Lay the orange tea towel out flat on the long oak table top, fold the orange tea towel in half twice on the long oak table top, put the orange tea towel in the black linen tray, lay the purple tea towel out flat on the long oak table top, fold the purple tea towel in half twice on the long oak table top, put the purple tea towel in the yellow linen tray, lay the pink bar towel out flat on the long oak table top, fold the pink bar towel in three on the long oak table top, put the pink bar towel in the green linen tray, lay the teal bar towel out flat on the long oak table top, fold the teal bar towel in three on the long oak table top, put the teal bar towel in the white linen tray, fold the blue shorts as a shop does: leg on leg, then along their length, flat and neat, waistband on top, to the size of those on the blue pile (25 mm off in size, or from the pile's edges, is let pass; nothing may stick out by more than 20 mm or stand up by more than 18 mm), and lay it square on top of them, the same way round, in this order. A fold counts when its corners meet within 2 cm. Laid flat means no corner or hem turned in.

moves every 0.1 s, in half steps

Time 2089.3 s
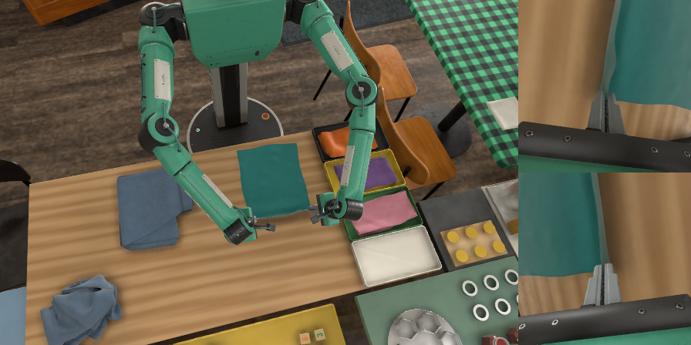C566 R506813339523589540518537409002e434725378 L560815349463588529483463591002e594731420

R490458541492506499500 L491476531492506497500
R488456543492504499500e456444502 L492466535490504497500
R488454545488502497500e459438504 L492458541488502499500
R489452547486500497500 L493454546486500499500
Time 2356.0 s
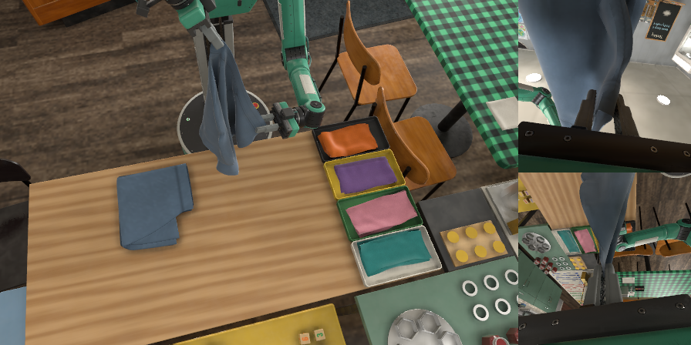C566 R484657396546589494481517597003e372616433 L505735389410476464537500407024e548777498

L500498504500500500497
hold
L502498502500500500497
hold
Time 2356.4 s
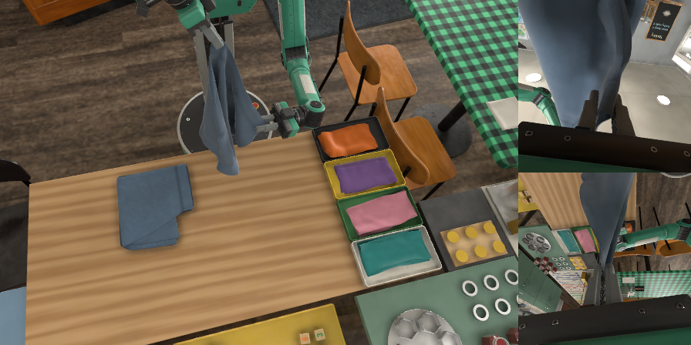C566 R484657396546589494481517597003e372616433 L506735389410476464537500407018e548777498

L500498502498500500497
hold
L500498504500500500497
hold
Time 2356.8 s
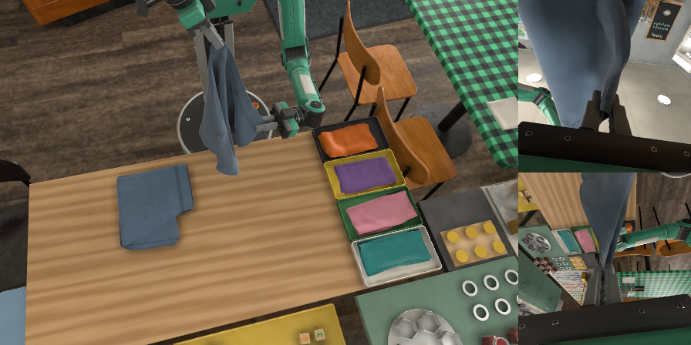C566 R484658396546589494481517597003e372616433 L505735390410476464537500407012e548777498

L502498504500500500497
hold
L500498502500500500497
hold
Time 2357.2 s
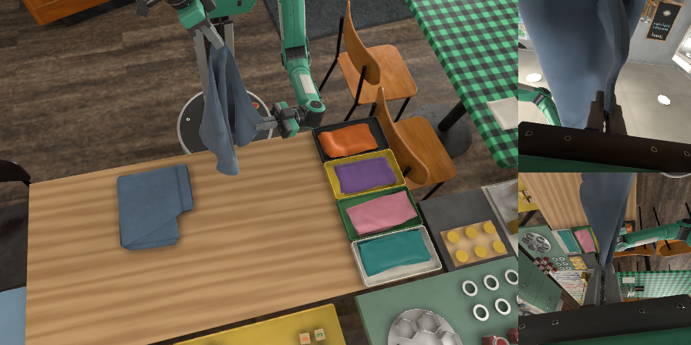C566 R484657396546589494481517597003e372616433 L505735390410476464537500407004e548777498

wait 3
L502498502500500500508
L502498502500500500492
hold
L500498504
hold
hold
